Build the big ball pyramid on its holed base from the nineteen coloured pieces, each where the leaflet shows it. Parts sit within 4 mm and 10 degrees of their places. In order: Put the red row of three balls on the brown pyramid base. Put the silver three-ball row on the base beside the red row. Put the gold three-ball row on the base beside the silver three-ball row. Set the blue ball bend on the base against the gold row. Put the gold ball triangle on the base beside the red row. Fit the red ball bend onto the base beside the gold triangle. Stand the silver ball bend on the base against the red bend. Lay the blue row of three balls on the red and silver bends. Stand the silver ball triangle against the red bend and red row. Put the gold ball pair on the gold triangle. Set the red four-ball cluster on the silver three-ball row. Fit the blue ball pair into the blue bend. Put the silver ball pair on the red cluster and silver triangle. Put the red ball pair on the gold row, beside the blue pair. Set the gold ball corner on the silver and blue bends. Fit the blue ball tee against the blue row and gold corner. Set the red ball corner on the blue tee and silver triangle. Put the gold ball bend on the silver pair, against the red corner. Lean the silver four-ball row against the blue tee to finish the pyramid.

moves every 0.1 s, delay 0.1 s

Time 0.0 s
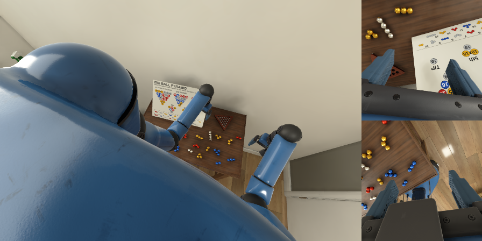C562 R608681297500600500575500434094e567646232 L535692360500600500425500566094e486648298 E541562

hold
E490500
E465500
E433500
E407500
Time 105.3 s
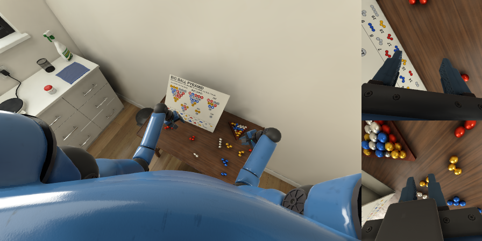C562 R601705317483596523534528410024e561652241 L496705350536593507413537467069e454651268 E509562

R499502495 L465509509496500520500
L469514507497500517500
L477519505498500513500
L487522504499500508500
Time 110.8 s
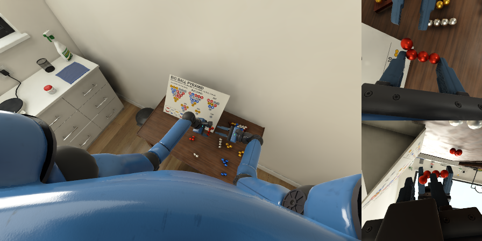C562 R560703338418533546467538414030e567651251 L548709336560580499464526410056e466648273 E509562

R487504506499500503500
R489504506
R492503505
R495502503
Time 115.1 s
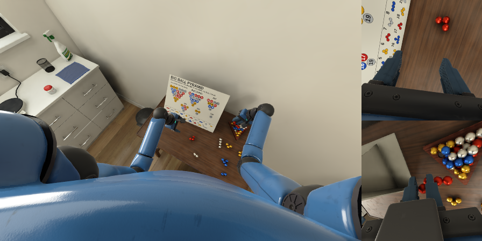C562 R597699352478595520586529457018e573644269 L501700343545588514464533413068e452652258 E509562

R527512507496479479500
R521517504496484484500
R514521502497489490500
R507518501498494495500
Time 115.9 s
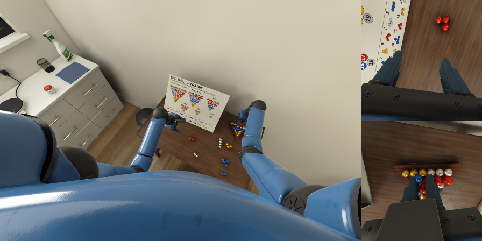C562 R607710354500599510598502482018e575640276 L501700343545588514464533413068e451652258 E509562

hold
R500501501499502501500
R501503502497503501500
R501505502
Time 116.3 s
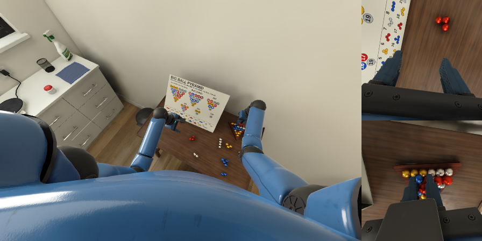C562 R607710355499600509598503480018e575640277 L501700343545588514464533413068e452652258 E509562

R500506501
R499504499
R499503498
R499502498
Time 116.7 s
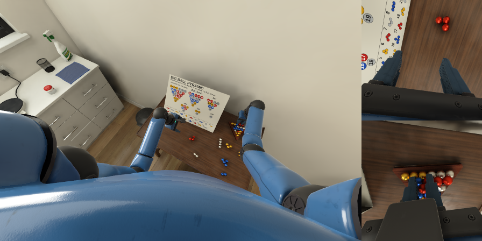C562 R607713355499600508598503480018e576639279 L501700343545588514464532413068e451652258 E509562

R499501499500500500514
R499500500500500500506
R500500500
hold
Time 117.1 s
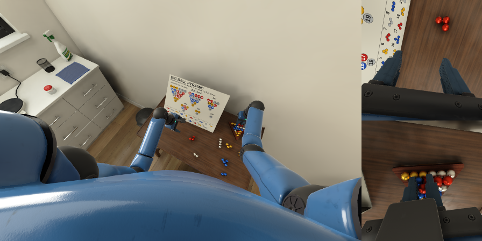C562 R607714355499600508598503480023e576639279 L501700343545588514464533413068e452652258 E509562

hold
hold
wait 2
R500493499
R499486496499501500506
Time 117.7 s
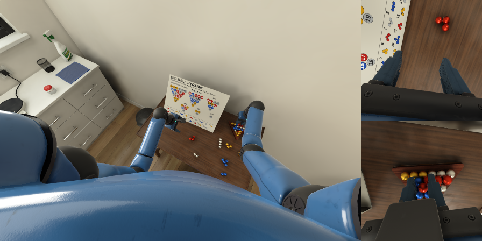C562 R607714355499600508598503480024e576639279 L501700343545588514464533413068e452652258 E509562

R494479489499504499500
R488475480499509497500
R481480469498514494500
R476487461497518492500
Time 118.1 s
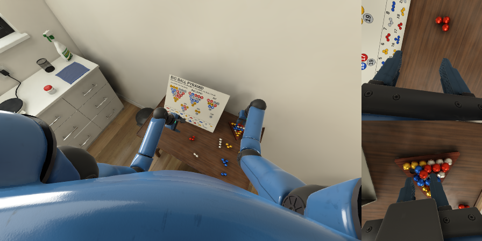C563 R604705350502600507596500473030e572643272 L501700343545588514464532413068e451652258 E509562

R474494458498520491500
R473499458499521491500
R474502458499520491500
R476502458500520491500
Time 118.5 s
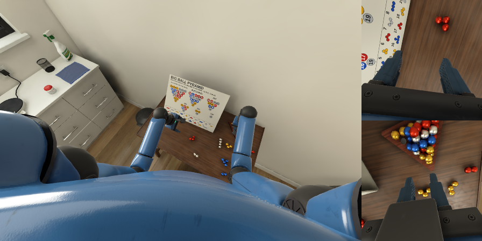C562 R593701332516599502583488446030e562650255 L501700343545588514464533413068e452652258 E509562

R476503457501520490500
R475503457501520490500
R475504458502519490500
R476506459503519489500
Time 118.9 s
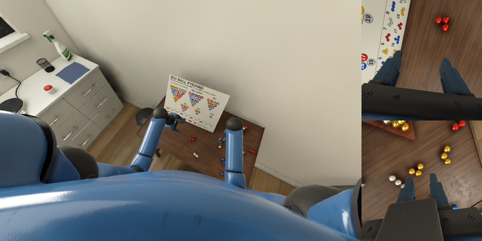C562 R582702314530595496560477424030e556653237 L501700343545588514464533413068e452652258 E509562

R477507459504519489500
R477507459504519489500
R478507458505518489500
R479508458506518489500
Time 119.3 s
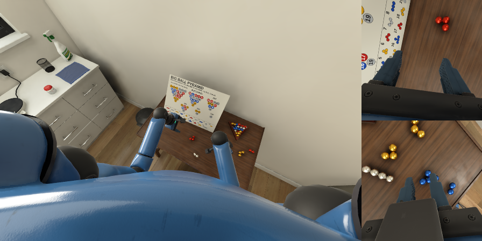C562 R572705295545589491532474409030e558652222 L501700343545588514464533413068e452652258 E509562

R481511460506517490500
R486513464506515490500
R494517471504511493500
R501519480502507496500
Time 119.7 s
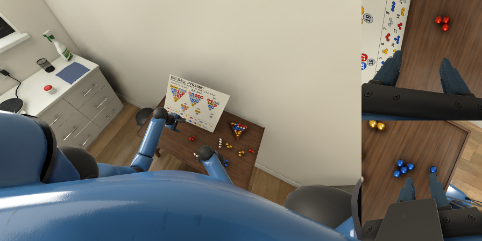C562 R563710276558580486502482402030e567650215 L501700343545588514464533413068e452652258 E509562

R505516488501504498500
R504510495
R502504498
hold
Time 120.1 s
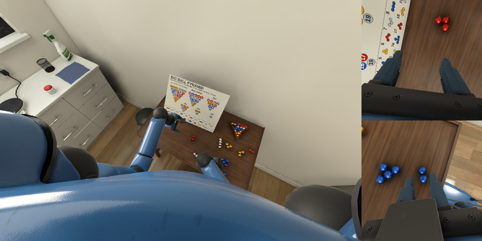C562 R565716272559579485496484401030e568649213 L501700343545588514464533413068e452652258 E509562

R500500500
hold
R501501500
R503505499500502500500
R506509497500503500500
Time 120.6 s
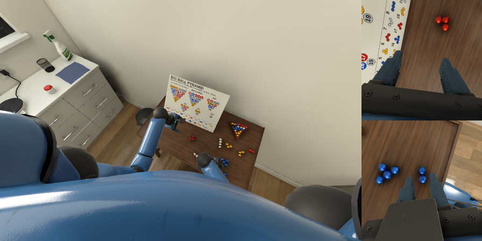C562 R565717272559579484496484401030e568649213 L501700343545588514464533413068e452652258 E509562

R508511498500502500500
R509511498
R507508499
R504505499
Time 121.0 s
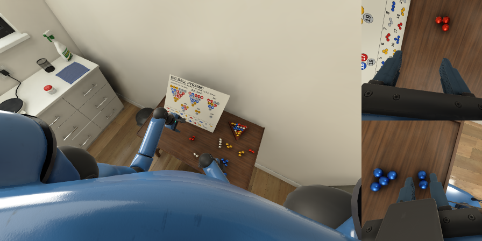C562 R569722270559579482493483402030e566649212 L501700343545588514464533413068e452652258 E509562

R502502499
hold
R500500500
R500500500500500500470
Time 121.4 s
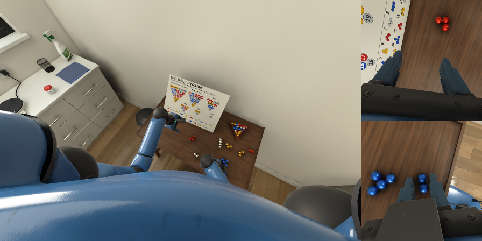C562 R570723270559579483493483402030e566649212 L501700343545588514464533413068e452652258 E509562

hold
hold
hold
hold
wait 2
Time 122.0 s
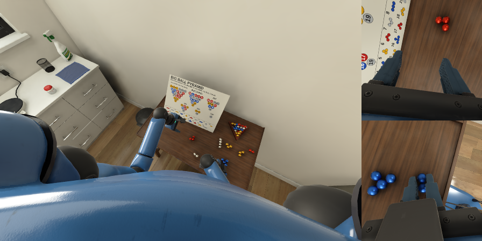C562 R570723270559579483493483402017e566649212 L501700343545588514464533413068e452652258 E509562

hold
R498493500
R497485502500499500500
R499477510496494502500
R502472518492487503500
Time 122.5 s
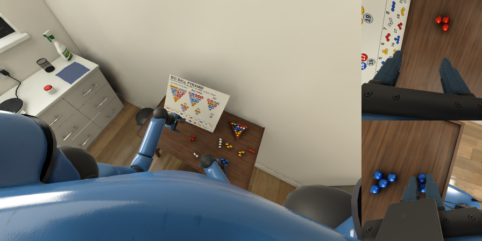C562 R569718271559579483495483402017e566649211 L501700343545588514464533413068e452652258 E509562

R506475527488479505500
R510482534485474506500
R512487537484471506500
R512490538484469506500
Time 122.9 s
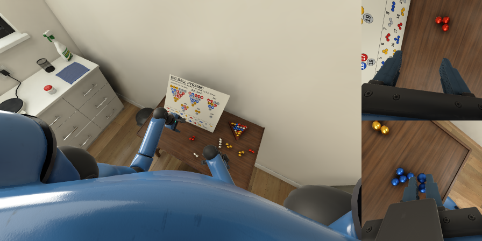C562 R572709282557581486524467409017e562650215 L501700343545588514464533413068e452652258 E509562

R512492538484469506500
R512493537484469505500
R513494537485468504500
R514496537485468504500
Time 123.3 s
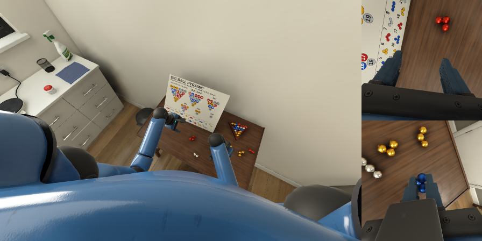C562 R577705299554584492564452440017e557652225 L501700343545588514464533413068e452652258 E509562

R514496537485468504500
R513496537485468503500
R513497537485468502500
R514499538486468502500
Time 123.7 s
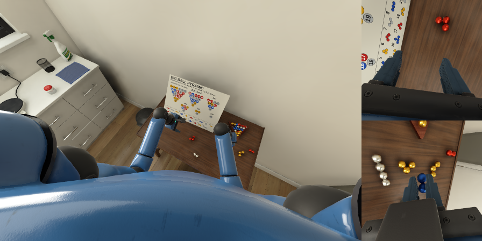C562 R584704315551586498585449490017e556653237 L501700343545588514464533413068e452652258 E509562

R514500538486468502500
R513500537486467501500
R512501537487467501500
R512504536487468500500
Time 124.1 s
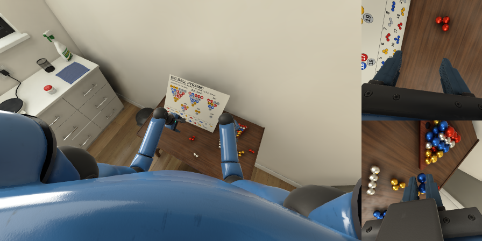C562 R590704332549587503578455543017e557651250 L501700343545588514464533413068e452652258 E509562

R512507534488469499500
R512509530490472500500
R510513523492479500500
R506517515495486499500
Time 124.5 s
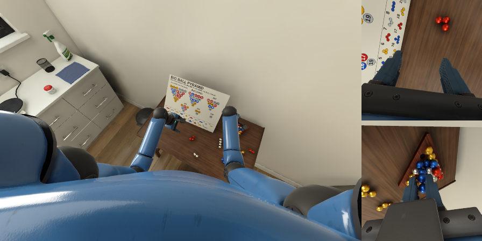C562 R596707347546589509549467581017e559648263 L501700343545588514464533413068e452652258 E509562

R502515507498492499500
R501510501
R500505499500499500500
hold
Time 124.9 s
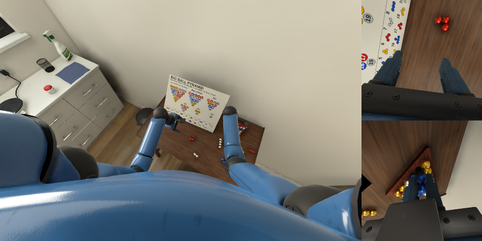C562 R598714352545589511537471588017e560646267 L501700343545588514464533413068e452652258 E509562

hold
hold
R500504501
R500508501499500500500
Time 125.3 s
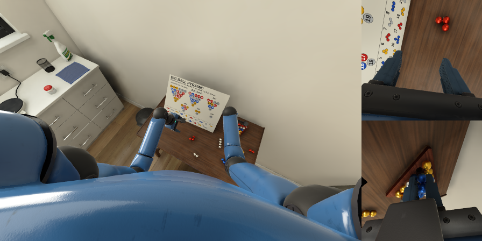C562 R597714352545589511537471588017e560646267 L501700343545588514464533413068e452652258 E509562

R500507501
R501505501
R501503501
R501502500500500500514
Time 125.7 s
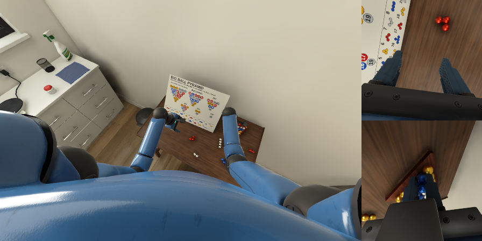C562 R598717352545589510537472589017e561646269 L501700343545588514464533413068e452652258 E509562

R500500500501500500507
hold
R500500500
hold
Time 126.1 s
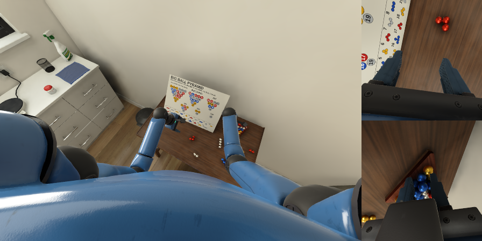C562 R598718352545589511537471588024e561646269 L501700343545588514464533413068e452652258 E509562

hold
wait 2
R496493499
R493486496500501501506
R490482484501503504500
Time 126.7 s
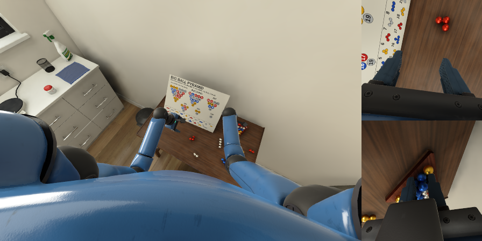C562 R597717352545589511537471588024e560646269 L501700343545588514464533413068e451652258 E509562

R488480472503505507500
R481481464504508511500
R473483462503510515500
R465486464501509515500
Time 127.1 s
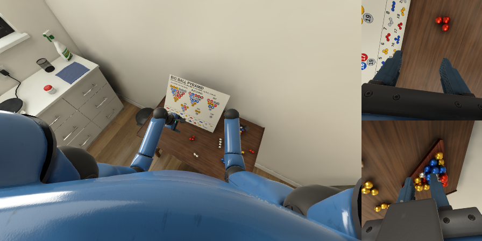C562 R591708341536593511546472584030e559650256 L501700343545588514464532413068e452652258 E509562

R459488466500508514500
R454490466499508513500
R451492466498506511500
R449497467496504509500
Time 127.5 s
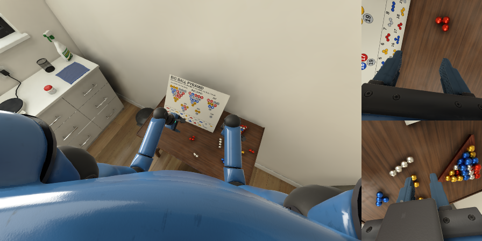C562 R571702324515598509563484576030e556653238 L501700343545588514464532413068e452652258 E509562

R448504468495503507500
R447512469495503505500
R448518470494502504500
R451521474494500503500
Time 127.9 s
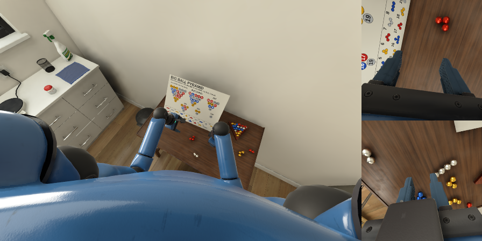C562 R551704312507600503567493574030e556653232 L501700343545588514464533413068e452652258 E509562

R455521478495499502500
R463520483496498502500
R472519487497498502500
R483515493498499501500
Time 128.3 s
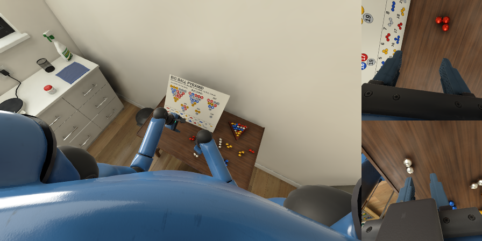C562 R531713302505600496566500575030e558653230 L501700343545588514464533413068e452652258 E509562

R492511497
R497506499
hold
hold
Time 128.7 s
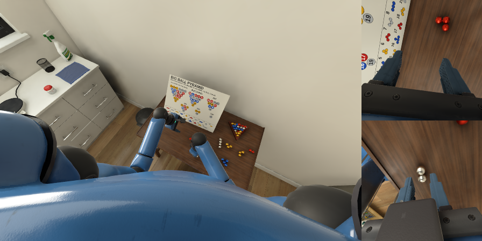C562 R527718300504600494565502576030e557653231 L501700343545588514464533413068e452652258 E509562

R500505500500501500500
R499511500500502500500
R499513500
R500513499500501500500
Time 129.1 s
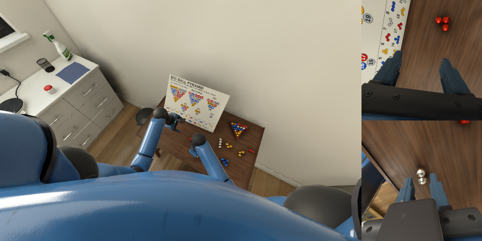C562 R526720300504600494566502575030e557653232 L501700343545588514464533413068e452652258 E509562

R500510499
R500506499
R500503500
hold
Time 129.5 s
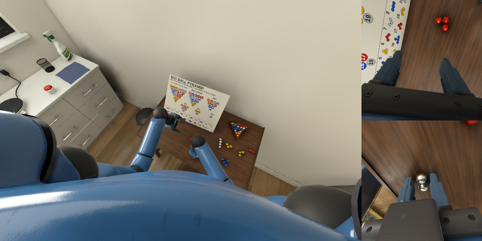C562 R526725300504600494567502574030e557653232 L501700343545588514464533413068e452652258 E509562

hold
R500499500500500500470
hold
hold
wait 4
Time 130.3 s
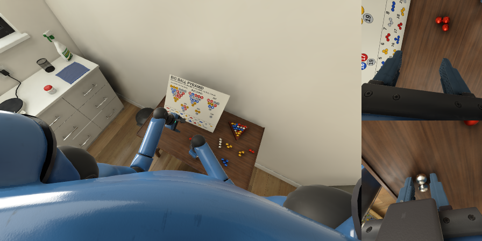C562 R526725300504600494567502574030e557653232 L501700343545588514464533413068e452652258 E509562

hold
hold
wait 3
R500494500
R502486500
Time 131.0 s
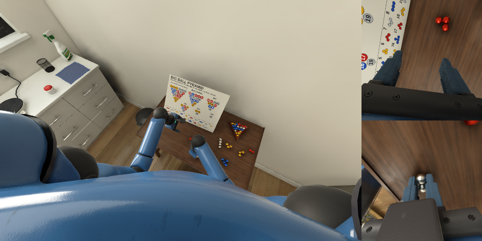C562 R526725300504600494567502574018e557653232 L501700343545588514464533413068e452652258 E509562

R510476505500498500500
R521470512500497500500
R533472520499496500500
R543477526499494500500
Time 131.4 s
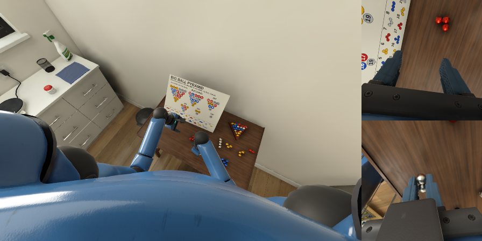C562 R533714304504600494565502576018e557653233 L501700343545588514464533413068e452652258 E509562

R549481528500493500500
R551484528500493500500
R551487528499493499500
R551489529499493499500
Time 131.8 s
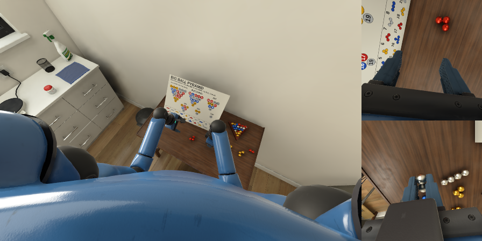C562 R555706316503600493556504583018e556652242 L501700343545588514464533413068e452652258 E509562

R552491530500493499500
R553492530500493499500
R553493529499493500500
R552495528499493500500
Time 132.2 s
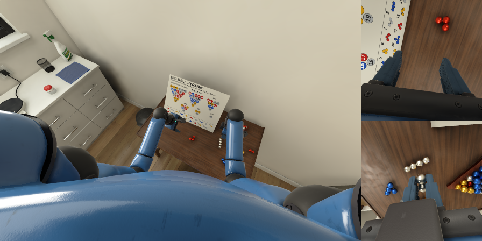C562 R575702327504600493548504587018e559651253 L501700343545588514464533413068e452652258 E509562

R551497529500493500500
R549498530500493500500
R547501529500493499500
R543506527500494499500
